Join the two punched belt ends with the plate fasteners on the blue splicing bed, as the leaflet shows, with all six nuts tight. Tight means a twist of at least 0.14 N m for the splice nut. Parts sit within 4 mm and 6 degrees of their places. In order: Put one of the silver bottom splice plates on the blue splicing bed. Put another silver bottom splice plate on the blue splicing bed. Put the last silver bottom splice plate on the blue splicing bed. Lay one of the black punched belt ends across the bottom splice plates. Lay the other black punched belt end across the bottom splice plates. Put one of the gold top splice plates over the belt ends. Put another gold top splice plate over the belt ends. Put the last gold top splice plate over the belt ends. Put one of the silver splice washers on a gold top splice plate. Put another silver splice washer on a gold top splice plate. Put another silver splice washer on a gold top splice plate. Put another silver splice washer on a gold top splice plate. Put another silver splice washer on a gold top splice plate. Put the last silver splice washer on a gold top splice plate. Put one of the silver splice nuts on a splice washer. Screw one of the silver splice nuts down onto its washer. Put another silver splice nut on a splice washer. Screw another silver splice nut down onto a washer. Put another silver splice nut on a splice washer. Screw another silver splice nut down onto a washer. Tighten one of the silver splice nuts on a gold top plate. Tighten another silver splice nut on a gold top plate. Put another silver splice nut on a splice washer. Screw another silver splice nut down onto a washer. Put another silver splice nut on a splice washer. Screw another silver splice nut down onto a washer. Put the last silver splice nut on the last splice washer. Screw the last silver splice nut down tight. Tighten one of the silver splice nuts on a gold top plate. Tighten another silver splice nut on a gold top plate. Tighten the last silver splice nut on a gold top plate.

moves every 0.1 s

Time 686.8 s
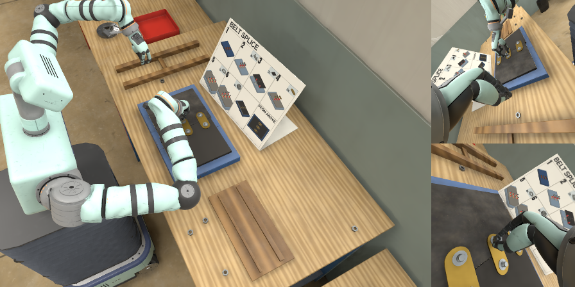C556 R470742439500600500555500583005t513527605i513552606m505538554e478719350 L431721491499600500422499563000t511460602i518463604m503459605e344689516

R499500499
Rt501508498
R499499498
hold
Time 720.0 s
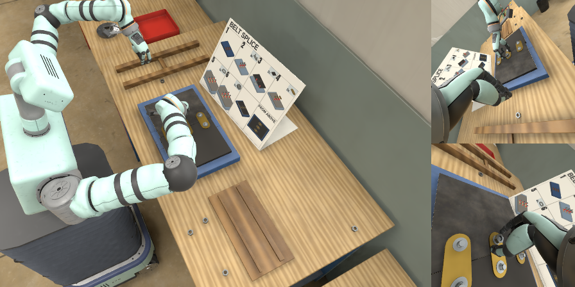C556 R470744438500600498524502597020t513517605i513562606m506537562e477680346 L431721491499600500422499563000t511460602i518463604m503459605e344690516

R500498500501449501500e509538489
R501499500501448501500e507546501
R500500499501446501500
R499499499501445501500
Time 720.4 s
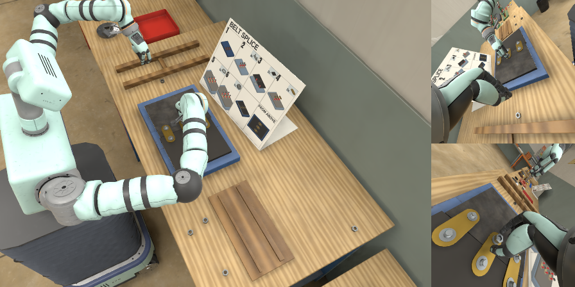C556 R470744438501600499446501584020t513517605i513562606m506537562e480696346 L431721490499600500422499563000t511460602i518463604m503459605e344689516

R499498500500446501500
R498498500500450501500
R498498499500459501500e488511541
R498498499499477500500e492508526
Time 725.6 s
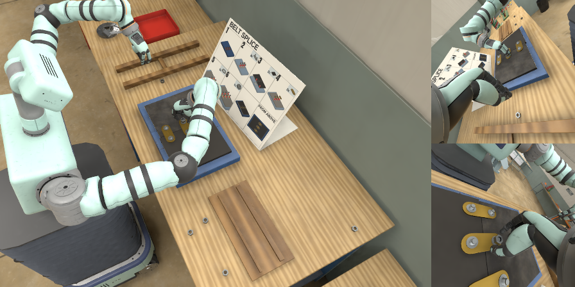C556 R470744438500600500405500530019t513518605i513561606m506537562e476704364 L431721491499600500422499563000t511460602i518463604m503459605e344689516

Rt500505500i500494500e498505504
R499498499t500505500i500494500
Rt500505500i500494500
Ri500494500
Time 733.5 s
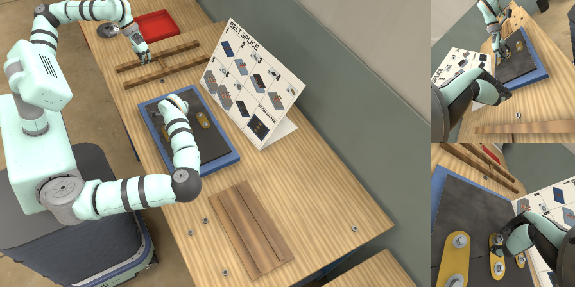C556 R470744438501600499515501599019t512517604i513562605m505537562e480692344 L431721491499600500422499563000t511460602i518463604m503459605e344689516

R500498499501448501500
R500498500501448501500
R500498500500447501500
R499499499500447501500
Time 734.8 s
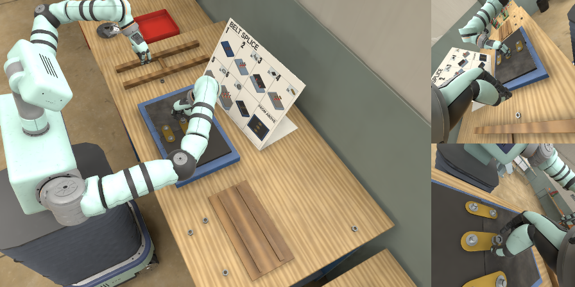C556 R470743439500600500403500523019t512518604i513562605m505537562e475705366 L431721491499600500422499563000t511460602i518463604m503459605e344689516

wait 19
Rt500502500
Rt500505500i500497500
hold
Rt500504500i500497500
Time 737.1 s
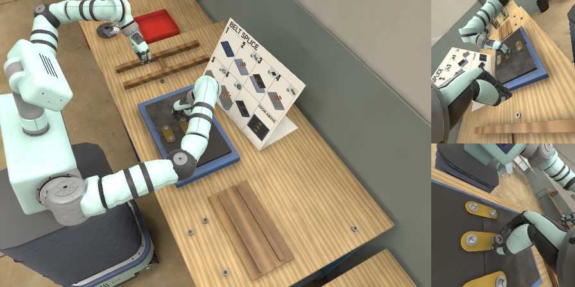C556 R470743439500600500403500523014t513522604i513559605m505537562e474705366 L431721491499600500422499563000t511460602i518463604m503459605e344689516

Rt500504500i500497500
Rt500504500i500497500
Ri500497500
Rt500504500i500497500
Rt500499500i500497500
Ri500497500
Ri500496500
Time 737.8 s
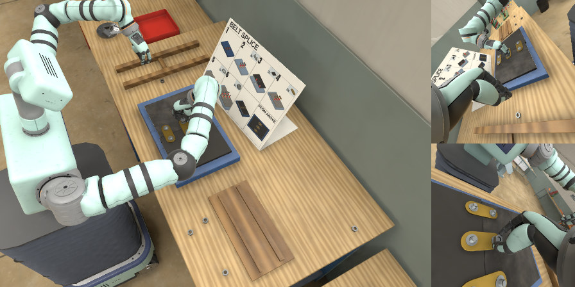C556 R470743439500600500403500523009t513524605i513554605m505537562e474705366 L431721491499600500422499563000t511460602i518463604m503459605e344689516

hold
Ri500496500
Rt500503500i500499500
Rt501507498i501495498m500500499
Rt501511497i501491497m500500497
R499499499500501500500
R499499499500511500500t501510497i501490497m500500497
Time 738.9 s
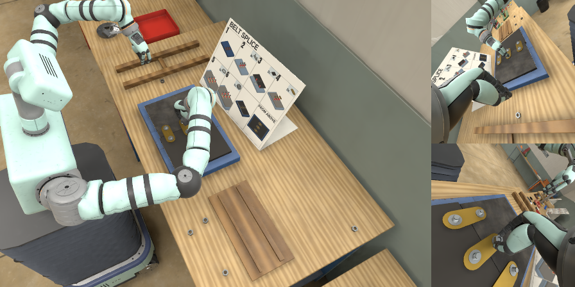C556 R470744439500600499435501576005t512527604i513551605m505537556e479705353 L431721491499600500422499563000t511460602i518463604m503459605e344689516

R500498498501552500500
R500499498501552500500m500500498e503482477
R500498498501552500500e500478488
R499498498501552500500
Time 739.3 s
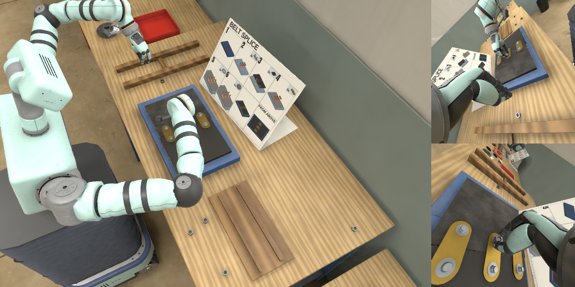C556 R470744439500600499509501600005t512527604i513552605m505537554e480697343 L431721491499600500422499563000t511460602i518463604m503459605e344689516

R499498498501553500500m500501498
R499499498501553499500
R500498499500553499500
R499498499500553499500
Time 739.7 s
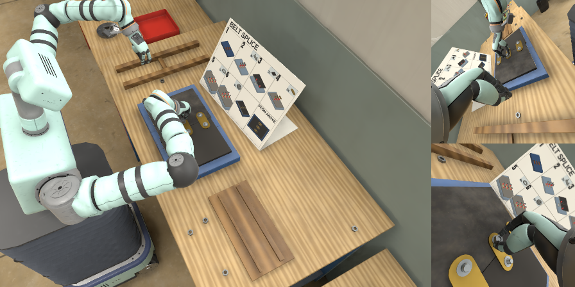C556 R470744439499600500571501570005t512527604i513552605m505538552e477686352 L431721491499600500422499563000t511460602i518463604m503459605e344689516

R499498499500553499500
R499498499499552499500
R499497499499551499500
R499497498499544499500
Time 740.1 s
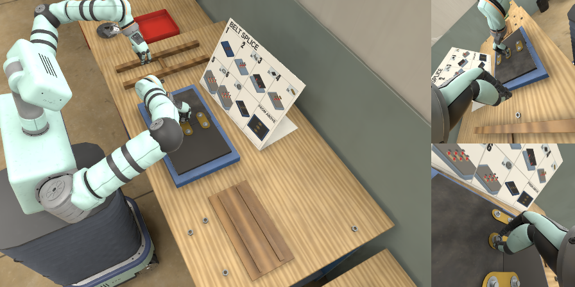C556 R470744439499600500600501491005t512527604i513552605m505538552e467674371 L431721491499600500422499563000t511460602i518463604m503459605e344689516

R499497498499534499500
R499497498499519499500
hold
R499498499500501500500
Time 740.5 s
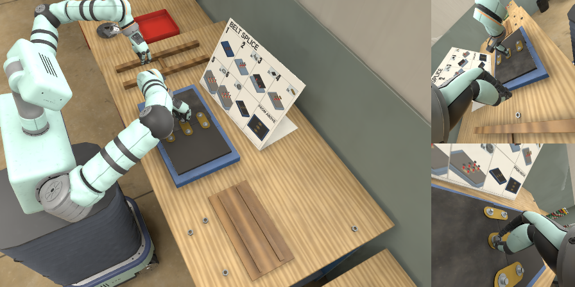C556 R470744439500600500595500467006t513527604i513552605m505538552e461671378 L431721491499600500422499563000t511460602i518463604m503459605e344689516

hold
Rt501507498i502491497
Rt500503499i500496499
R499499498t500499500i500501500
hold
Rt500498500i500501500
Rt500497500i500502500
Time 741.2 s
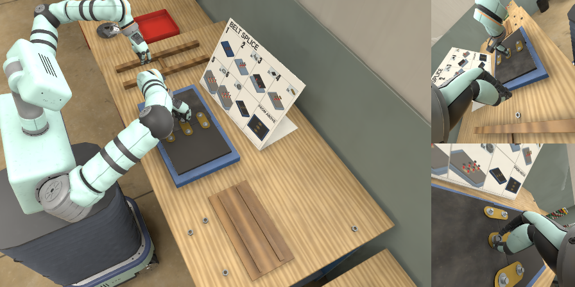C556 R470744439500600500594500467008t513526604i513554605m505538552e461671379 L431721491499600500422499563000t511460602i518463604m503459605e344689516

Rt500495500i500505500
Rt500494501i500507500m500499504
Rt500494501i500505500m500498506
Rm500500506
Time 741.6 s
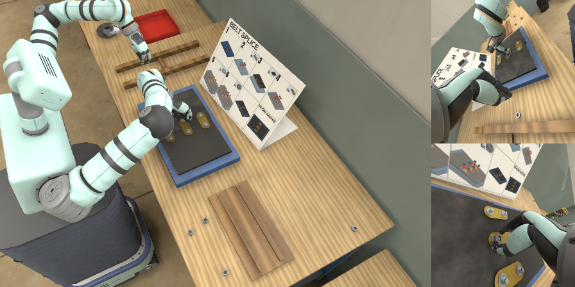C556 R470744439500600500594500467017t512519605i513561605m505537557e461671379 L431721491499600500422499563000t511460602i518463604m503459605e344689516

Rm500500505
Rm500500504
Rm500499503
R500498499500490500500m500500502
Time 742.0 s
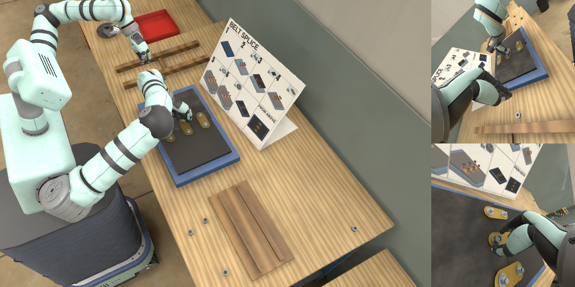C556 R470744439500600500594500467019t512518605i513561606m505537561e461671379 L431721491499600500422499563000t511460602i518463604m503459605e344689516

R500498499500478500500
R500499498501465500500
R499499498501454500500
R499499498500449500500
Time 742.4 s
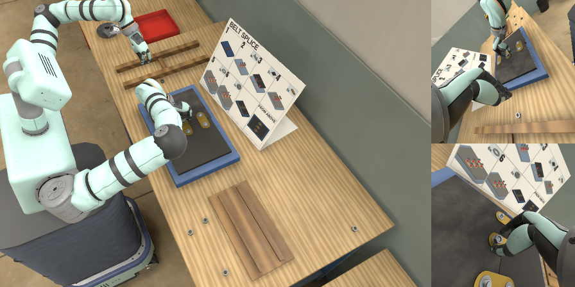C556 R470744439500600500598500518019t512518605i513561606m505537562e470676367 L431721491499600500422499563000t511460602i518463604m503459605e344689516

R500499499500448500500
R500499499501448501500
R500499498501447501500
R500499498501447500500
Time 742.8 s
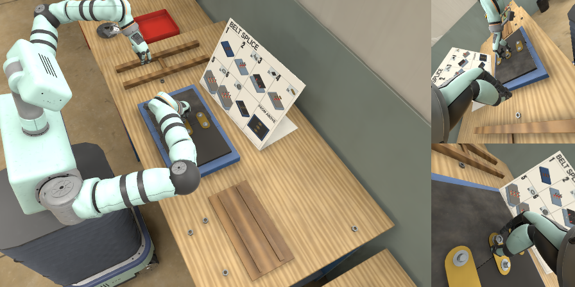C556 R470744439500600499547501588019t512518605i513561606m505537562e479690348 L431721491499600500422499563000t511460602i518463604m503459605e344689516

R500498499501448501500
R500498499501448501500
R500499499501448501500
R500499499501448501500
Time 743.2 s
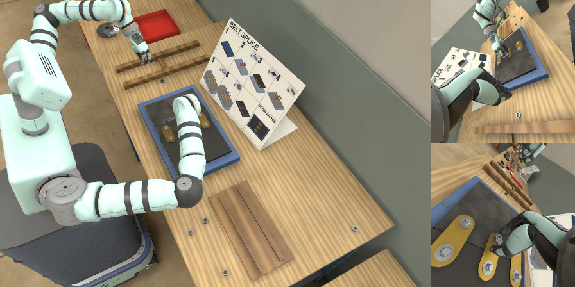C556 R470744438501600499470501595019t512518605i513561606m505537562e480699344 L431721491499600500422499563000t511460602i518463604m503459605e344689516

R499498499500447501500
R498498499500447501500
R498498500500448501500
R498498500500456501500
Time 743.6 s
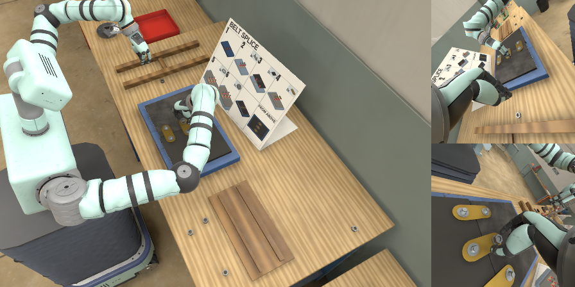C556 R470744439500600501411500546019t512518605i513561606m505537562e477706357 L431721491499600500422499563000t511460602i518463604m503459605e344689516

R498499499500466500500
R498499499499480500500
R499498499499493500500
R499498498
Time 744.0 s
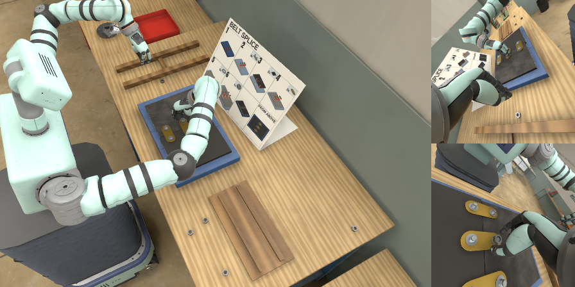C556 R470744439500600500403500523019t512518605i513561606m505537562e474705366 L431721491499600500422499563000t511460602i518463604m503459605e344689516

hold
hold
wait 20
Rt500505500i500496500
Rt500506500i500494500
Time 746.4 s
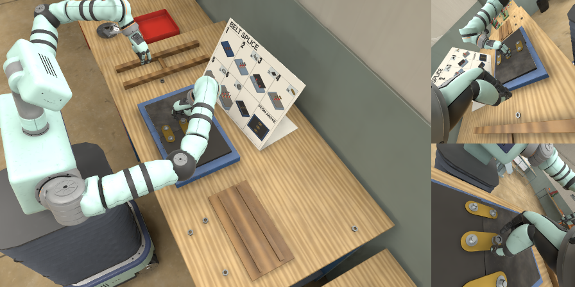C556 R470744439500600500403500523018t512519605i513561606m505537562e474705366 L431721491499600500422499563000t511460602i518463604m503459605e344689516

Rt500506500
Rt500505500i500494500
Rt500505500i500494500
Rt500505500i500494500
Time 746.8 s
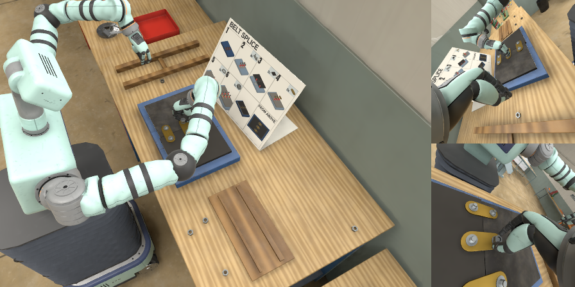C556 R470744439500600500403500523008t513525605i513553606m505537562e474705366 L431721491499600500422499563000t511460602i518463604m503459605e344689516

Rt500500499i500494500
Rt500504499i500496499
Rt501509497i501493497m500500499
Rt501513496i502490496m500500497
R500498499500503500500t501514496i502489496
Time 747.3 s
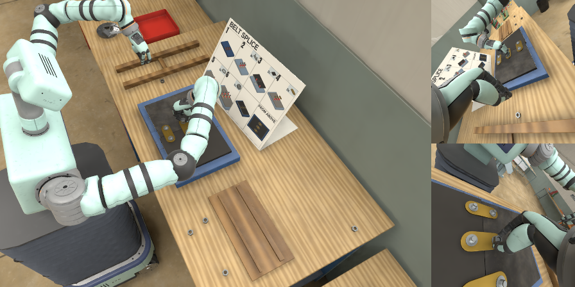C556 R470744439500600500403500523006t513526605i513551605m505537561e474705366 L431721491499600500422499563000t511460602i518463604m503459605e344689516

R499498499500514500500t501512496m500500497
R499498498500528500500m500500497
R500498498500540500500
R500498498500549500500m500500497
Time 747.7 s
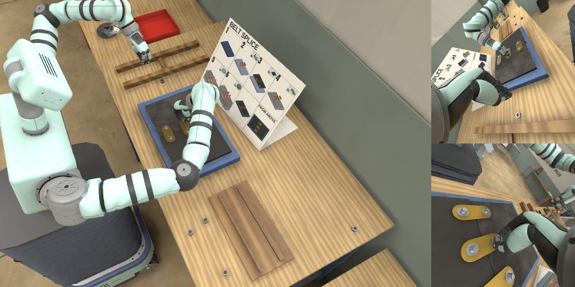C556 R470744439500600499419501559005t511526604i513551605m505537557e478706357 L431721491499600500422499563000t511460602i518463604m503459605e344689516

R500499498501552500500e509488462
R500499498501552499500e505479470
R500499498501553500500t503512497m500500498
R499498498501553500500
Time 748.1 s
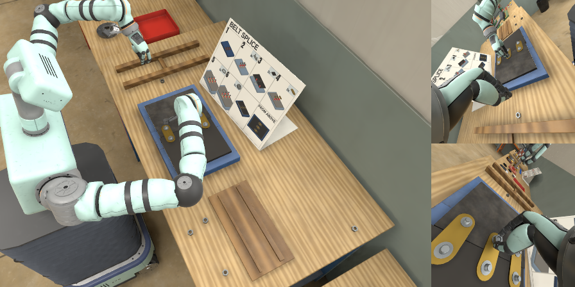C556 R470744439500600499486501599005t512527604i513551605m505537555e480698343 L431721491499600500422499563000t511460602i518463604m503459605e344689516

R499499498501552500500
R499499499501552500500t503511497m500501498
R499498499500552500500
R499498499500553499500
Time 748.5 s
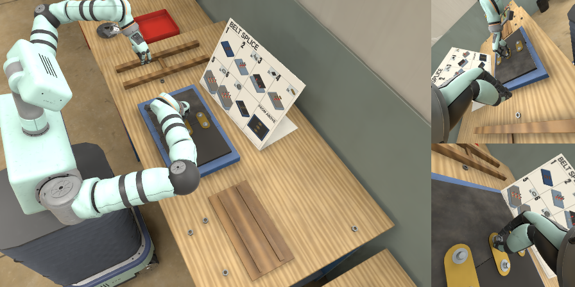C556 R470744439499600499560501580005t512527604i513552606m505538553e478686349 L431721491499600500422499563000t511460602i518463604m503459605e344689516

R499498499500553499500
R499498499500553499500
R499497499499553499500
R499497499499550498500
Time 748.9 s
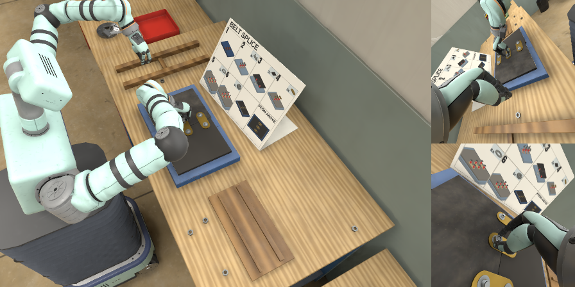C556 R470744439499600501599501512005t512527604i513552606m505538553e469675368 L431721491499600500422499563000t511460602i518463604m503459605e344689516

R499497499499541498500
R499497499499529499500
R499498499499515500500
hold
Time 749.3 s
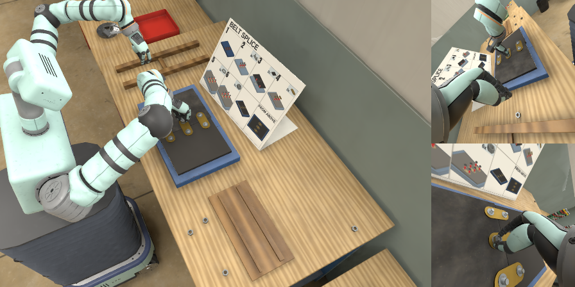C556 R470744439500600500595500467005t512527604i513552606m505538552e460670379 L431721491499600500422499563000t511460602i518463604m503459605e344689516

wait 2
Rt502508498i501492497
Rt500502499i500498499
Rt500499500i500501500
Rt500499500i500501500
Rt500498500i500502500
Rt500497500i500502500
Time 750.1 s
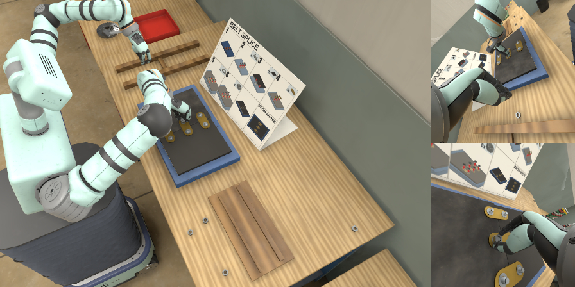C556 R470744439500600499594500467009t512525604i513554606m505538552e460670379 L431721491499600500422499563000t511460602i518463604m503459605e344689516

R500499498t500494500i500506500m500500502
Rt501493500i500507500m500499505
Rm500498506
Rm500499506
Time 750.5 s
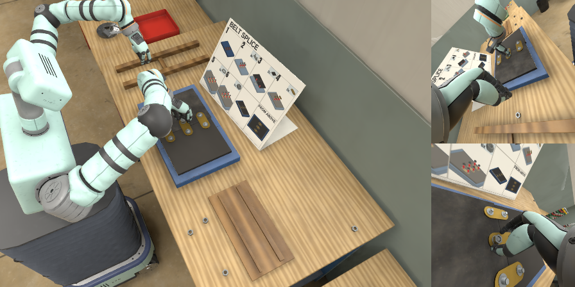C556 R470744439500600499594500467018t513518604i513561606m505537558e460670379 L431721491499600500422499563000t511460602i518463604m503459605e344689516

Rt500499500m500500505
hold
R499498499501497500500m500500502
R499498499501487500500
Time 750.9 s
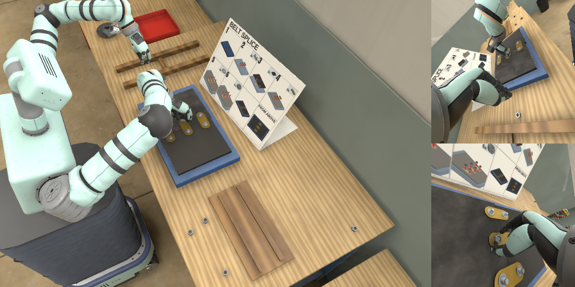C556 R470744439500600500596500472019t513518604i513562606m505537562e460670379 L431721491499600500422499563000t511460602i518463604m503459605e344689516

R500499498500474500500m500500501
R500500497500461500500
R500499498500452500500
R500499498501449500500
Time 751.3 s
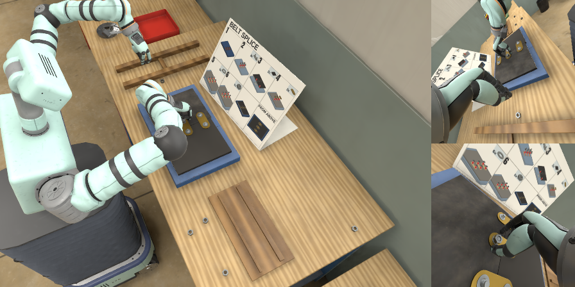C556 R470744439500600499594500533019t513517604i513562606m505537562e470676366 L431721491499600500422499563000t511460602i518463604m503459605e344689516

R500499498501448500500
R499499498500448500500
R499499498500447501500
R500499499501447501500
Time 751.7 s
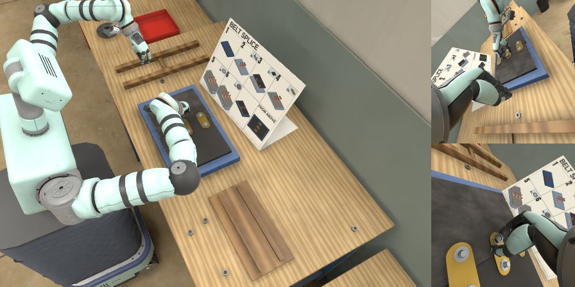C556 R470744438500600498542501591019t513517604i513562606m505537562e479688348 L431721491499600500422499563000t511460602i518463604m503459605e344689516

R501498499501448501500
R501498499501448501500
R500498500501448501500
R499499500501448501500
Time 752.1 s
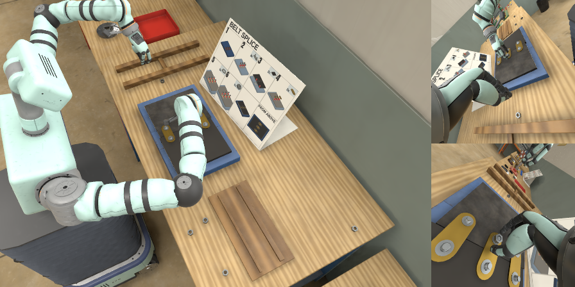C556 R470744438502600499465501593019t513518604i513562606m505537562e480699344 L431721491499600500422499563000t511460602i518463604m503459605e344689516

R499499500500448502500
R498499500500447502500
R498498499500450501500
R498497499500459500500
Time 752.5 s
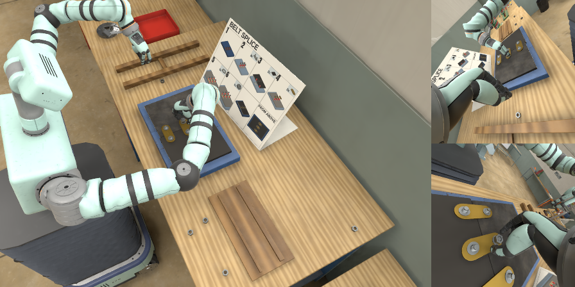C556 R470744439500600500410500543019t513518604i513562606m505537562e477705358 L431721491499600500422499563000t511460602i518463604m503459605e344689516

R498497499500470500500
R499498499499484500500
hold
R499499498
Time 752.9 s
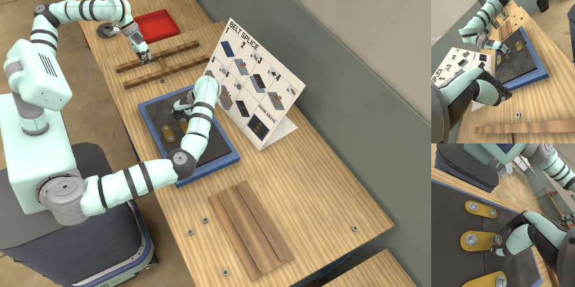C556 R470744439500600500403500523019t513518604i513562606m505537562e474705367 L431721491499600500422499563000t511460602i518463604m503459605e344689516

R499499498500500500500
hold
hold
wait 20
Rt500505500i500494500
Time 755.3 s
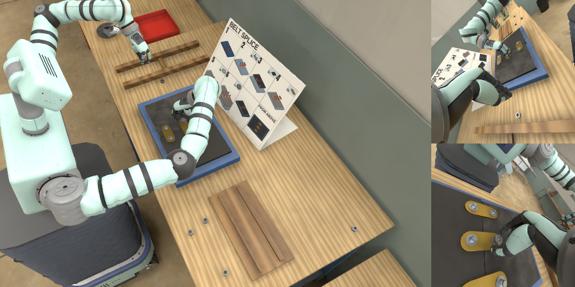C556 R470744439500600500403500523019t513518604i513562606m505537562e474705367 L431721491499600500422499563000t511460602i518463604m503459605e344689516

hold
Rt500505500i500494500
Rt500504500i500494500
Rt500504500i500494500
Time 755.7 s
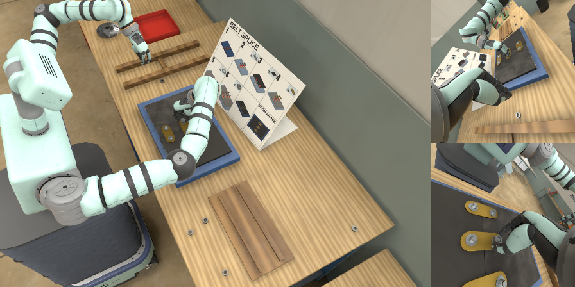C556 R470744439500600500403500523011t513523604i513555606m505537562e474705367 L431721491499600500422499563000t511460602i518463604m503459605e344689516

Rt500504500i500494500
Rt500504500i500495500
Rt500501500i501496499
Rt500505498i501492497m500500499
Rt501509497i502489496m500500497
R500499498500505500500t501511497i502488496
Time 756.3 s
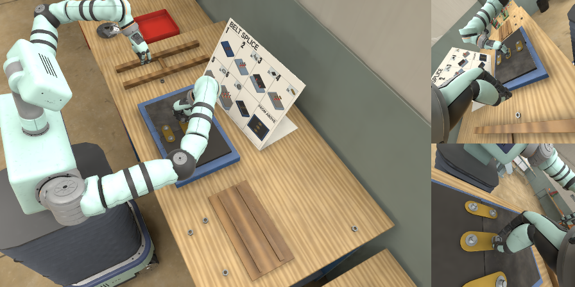C556 R470744439500600500403500523006t513525604i513551606m505537561e474705367 L431721491499600500422499563000t511460602i518463604m503459605e344689516

R500499498500517500500m500500497
R500498498500530499500m500500497
R500498498500542499500
R500499498501549500500m500500497
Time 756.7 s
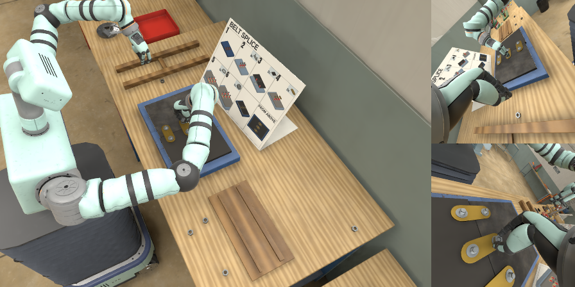C556 R470744439501600499421501562005t512526604i514551606m505537558e478705356 L431721491499600500422499563000t511460602i518463604m503459605e344689516

R500499498501552500500
R500499498501552500500
R500498498501552500500m500500498
R499498498501552500500e500476493
